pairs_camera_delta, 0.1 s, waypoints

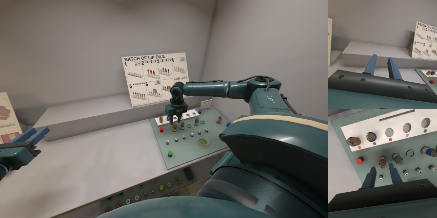R 66 74 641, 0 79 61, 94 -20 26, 36. L -435 78 378, -12 -49 86, 99 -8 10, 32. Base. Head -37 38. Camera 537, 0 -79 -61

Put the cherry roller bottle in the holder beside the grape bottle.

R: position x=+1 y=+30 z=+23 rotation rx=-0.1 ry=-0.3 rz=-0.1 | L: position x=+0 y=+0 z=+0 rotation rx=+0.1 ry=+0.0 rz=-0.7 | base forward=+0 left=+0 turn_left=+0.0 | head pan=+0.1 tilt=+0.0
